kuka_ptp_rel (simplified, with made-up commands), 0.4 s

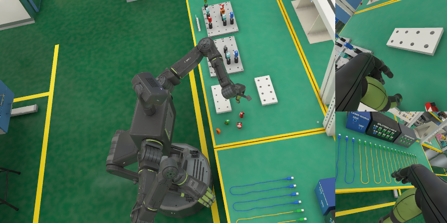R joints 144 81 -87 116 -88 115 -131, 318 -403 331, 0 0 -100, 94 -34 0, 96, tips 15 -12 123, 21 106 124, 4 106 125, -13 107 122, -28 104 102. L joints 112 42 -112 113 77 -104 135, 457 254 91, 0 1 -100, -37 -93 -1, 23, tips 15 -21 124, 15 -73 125, 6 -44 74, -10 -40 66, -21 -39 60. Torso joints 280. Camera 519 -871 1750, -24 51 -83, 97 15 -19

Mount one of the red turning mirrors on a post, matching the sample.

R: PTP_REL {A1 0.09, A2 -0.18, A3 0.06, A4 -0.12, A5 0.07, A6 0.12, A7 0.05}
L: PTP_REL {A1 -3.52, A2 -9.14, A3 0.37, A4 -2.09, A5 -1.43, A6 3.39, A7 1.71}
L: GRIP(23.2)
SET_torso({t1 -0.9})
